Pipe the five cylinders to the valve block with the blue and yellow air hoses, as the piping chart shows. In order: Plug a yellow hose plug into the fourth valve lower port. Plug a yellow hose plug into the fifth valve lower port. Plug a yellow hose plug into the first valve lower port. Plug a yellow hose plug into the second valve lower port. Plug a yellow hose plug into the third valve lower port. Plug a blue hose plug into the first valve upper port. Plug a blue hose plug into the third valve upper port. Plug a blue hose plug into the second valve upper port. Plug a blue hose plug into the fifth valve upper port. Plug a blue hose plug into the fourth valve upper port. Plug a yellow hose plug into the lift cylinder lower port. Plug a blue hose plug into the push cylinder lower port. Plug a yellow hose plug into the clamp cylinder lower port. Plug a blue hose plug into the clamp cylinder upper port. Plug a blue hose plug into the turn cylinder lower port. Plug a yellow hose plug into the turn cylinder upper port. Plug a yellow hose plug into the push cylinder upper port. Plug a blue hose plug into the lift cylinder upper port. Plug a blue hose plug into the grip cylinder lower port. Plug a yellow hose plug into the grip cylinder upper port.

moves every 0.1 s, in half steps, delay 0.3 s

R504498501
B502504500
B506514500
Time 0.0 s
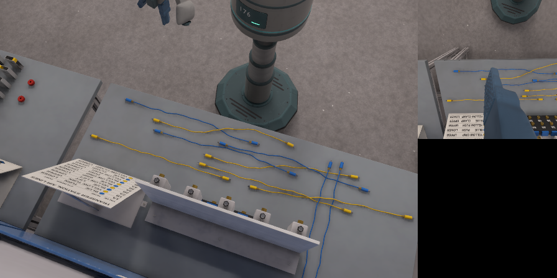C568 R450755466500600500580500441090e507623502

B511527500
B517541500
B522551499
B525558499
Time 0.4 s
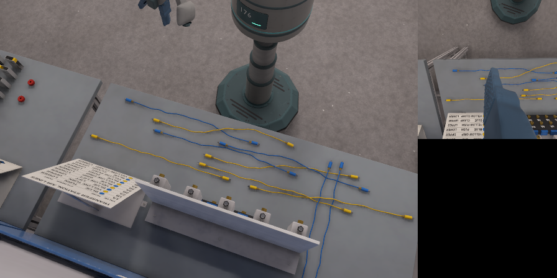C568 R452755462500600500580499440090e510624497

B525559499
B524558500
B522552500
B518543500
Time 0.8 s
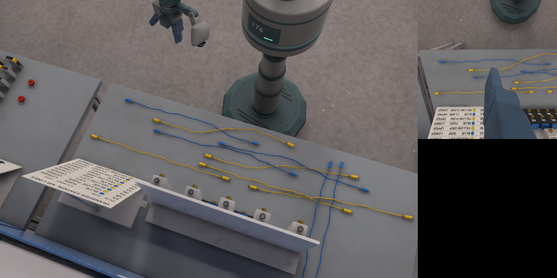C568 R465755441500600500580500440090e522624477

B513531500
B507517500
hold
hold
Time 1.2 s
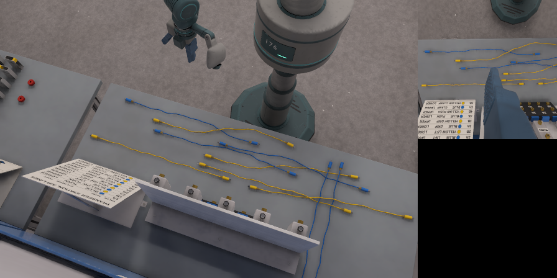C568 R475755424500600500580500440090e531623461

hold
hold
hold
hold
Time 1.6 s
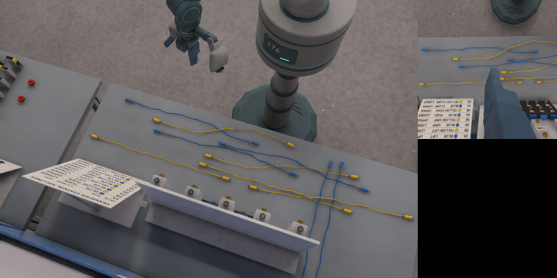C568 R475755424500600500580500440090e532623459

hold
hold
R502500501
R502506501e497510497
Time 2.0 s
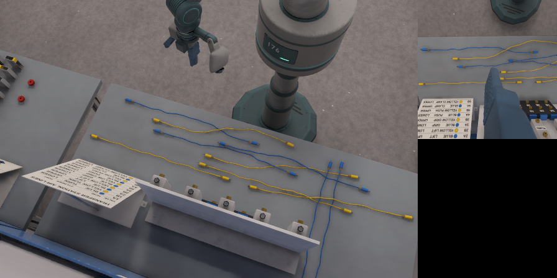C568 R475755423500600500580500440090e532623459

R504512501e499518498
R504520501e499526498
R504526501e499532498
R504536501e497540497
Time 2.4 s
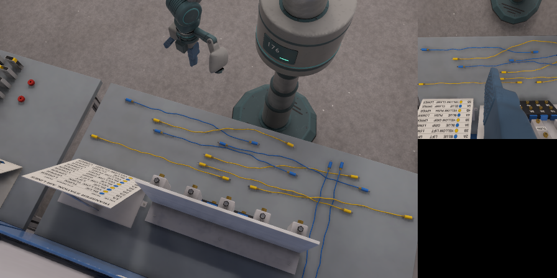C568 R475757423500600500580500440090e532625459

R504542501e497546497
R502548501e495548496
R502554501e491552493
R502552501e493550494
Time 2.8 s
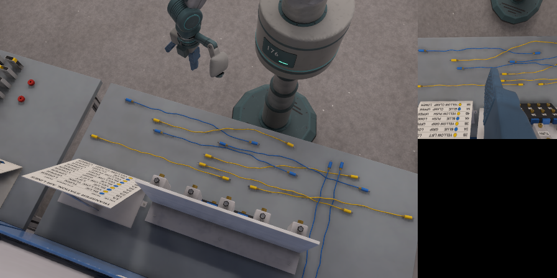C568 R475764424500600500580500440090e532632459

R504544501e497548497
R504538501e500544500
R504538501e501546498
R502544501e497548497
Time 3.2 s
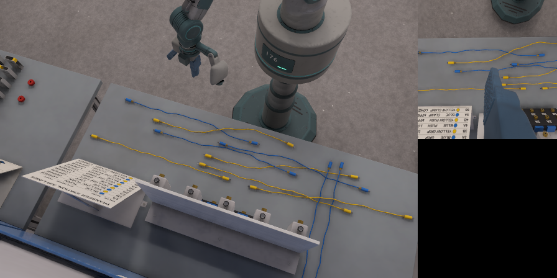C568 R475775423500600500580500440090e531642459

R502544501e497548497
R502544501e497548497
R504540501e501546498
R504542501e499548498
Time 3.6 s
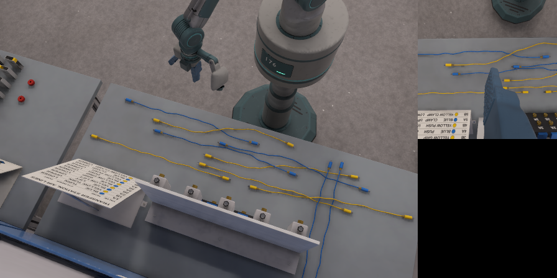C568 R475784423500600500580500440090e531651459

R504542501e499546498
R502542501e497546497
R502540501e499544498
R502544501e497546497
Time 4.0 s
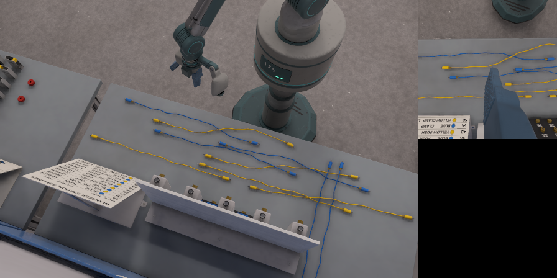C568 R475793424500600500580500440090e531660459

R504544501e497546497
R504542501e497546497
R502538501e499544498
R502540501e499544498
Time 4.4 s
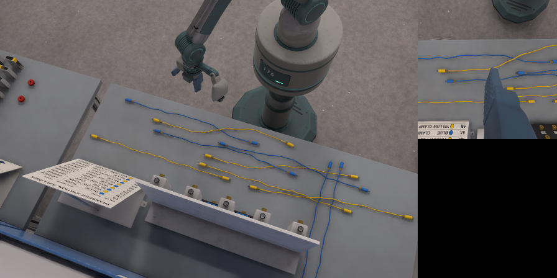C568 R475802423500600500580500440090e531669459

R502540501e499546498
R504540501e500546500
R504542501e499546498
R504542501e499546498
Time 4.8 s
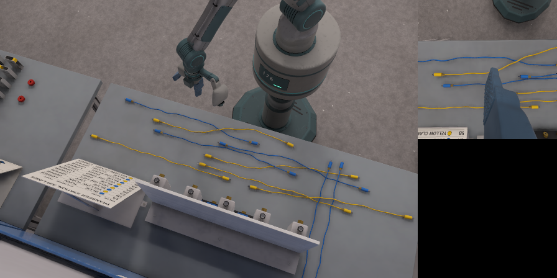C568 R475810423500600500580500440090e531677459

R502544501e497546497
R502540501e499546498
R502540501e499546498
R502540501e499546498
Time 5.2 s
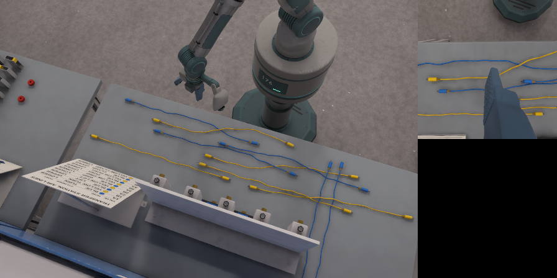C568 R475819424500600500580500440090e531686459

R502542501e499546498
R502542501e499546498
R502542501e499546498
R502542501e499546498
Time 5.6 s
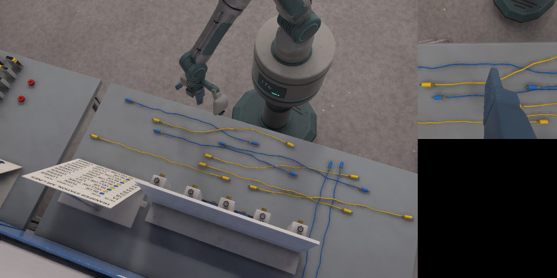C568 R475828423500600500580500440090e531695459

R502542501e499546498
R504544501e499546498
R504542501e499546498
R502538501e500544500
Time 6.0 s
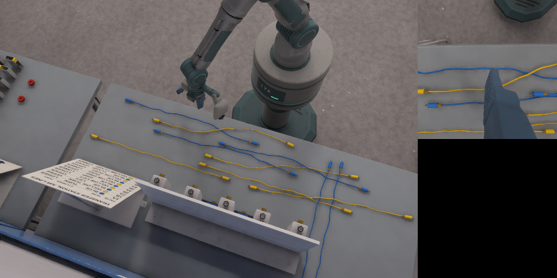C568 R475837423500600500580500440090e531704459

R502532501e502544501
R502526501e504540501
R502520501e502530501
R502512501e499518498
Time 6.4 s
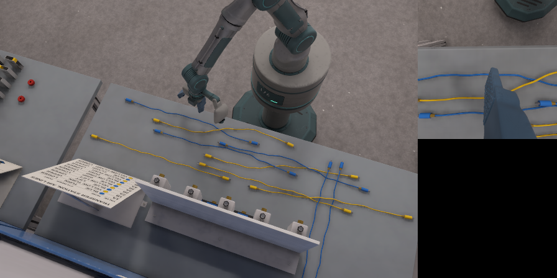C568 R475845424500600500580500440090e531713459

R502506501
hold
hold
hold
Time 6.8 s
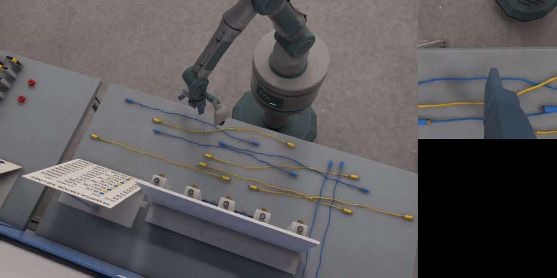C568 R475848423500600500580500440090e532716459

R506496477497514497460
R509494453495530495460
R509492438494540492460
R509490436492540492460
R511488437490540493477
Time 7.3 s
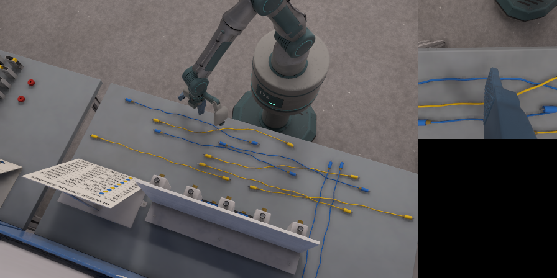C568 R475848421501600499577498436080e531717458

R512488435489540495500
R512492435489540495500
R508492434489540495500
R508492434488540497500
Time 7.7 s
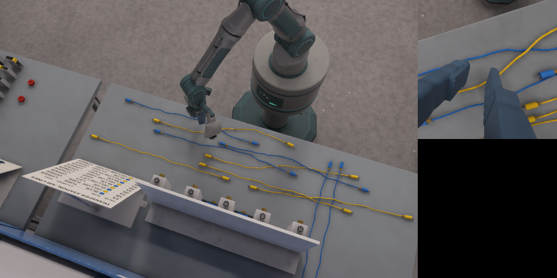C568 R477846408506600493555491417026e531719454

R508490436488540499500
R508488436486540498500
R506488435486540498500
R506488435488540499500
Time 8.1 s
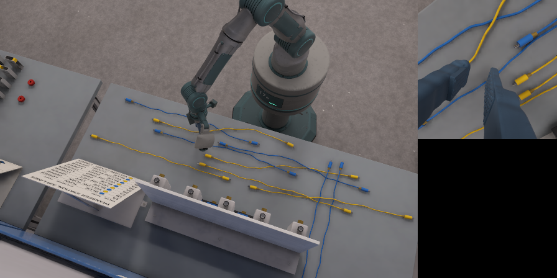C568 R478845394505599484530483406026e531720450

R508490434487540501500
R508488436487540501500
R506490440487538501500
R507496444489536503500
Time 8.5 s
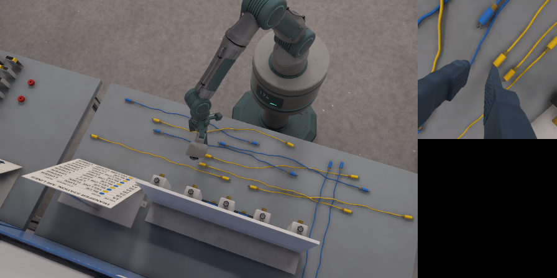C568 R479843381501597476502476403026e533720447

R508508450491532504500
R507524467493522502500
R505538483496512501500
R501530496
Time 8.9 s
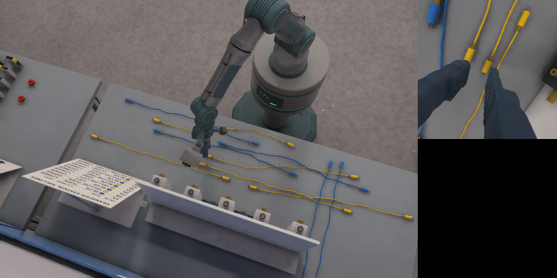C568 R480843369492595469477468408026e535721443

hold
hold
hold
hold
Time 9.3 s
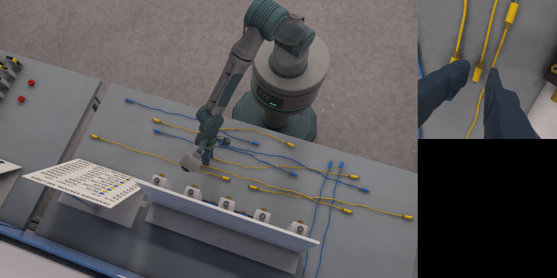C568 R481849366489594468470466411026e534723440

hold
hold
R503496503
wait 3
R496520493500500500488
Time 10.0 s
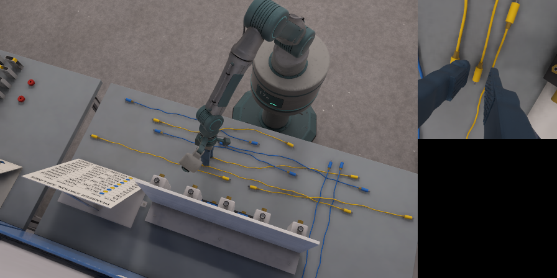C568 R481848366489594468470466411026e534723440

R491540487
R491548489
R497536497
R500526500
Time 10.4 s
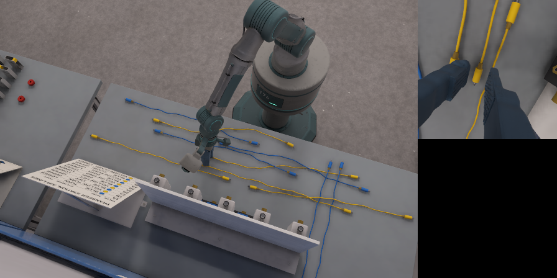C568 R480852365489594468470466411014e532726438

R501524502
hold
R501504502
hold
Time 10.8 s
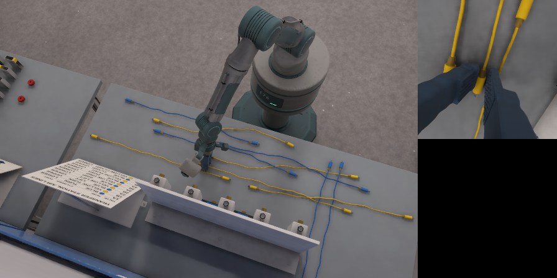C568 R479859364489594468470466411014e529729434

hold
R501504502500498500493
R501504502500498500493
R501504502500500500494
R501504502500500500495
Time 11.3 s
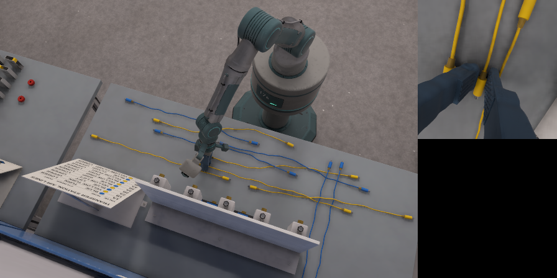C568 R479859364489594468470466411013e529729434

R504486501500500500495
R508454502500500500495
R516424500
R531412500
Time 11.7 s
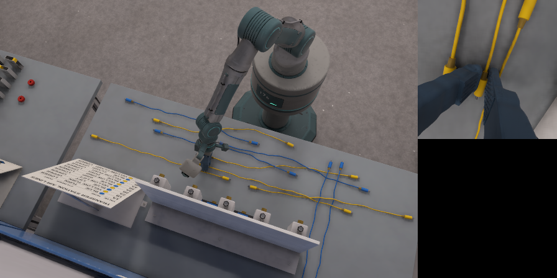C568 R479859364489594467471466411010e529729435

R532434498
R519466499
hold
hold
